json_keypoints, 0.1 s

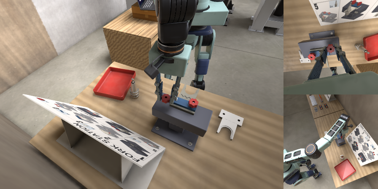R 679 -155 192, 0 0 -100, -26 -97 0, 30. Camera 1001 -170 579, -63 -13 -76, -13 99 -7
{"arm": {"points": [679.0, -155.0, 312.2, 685.6, -130.7, 192.2, 672.5, -179.3, 192.2]}}

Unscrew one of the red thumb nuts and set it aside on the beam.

{"arm": {"points": [684.2, -164.6, 295.0, 691.9, -145.6, 175.0, 677.0, -184.3, 175.1]}}
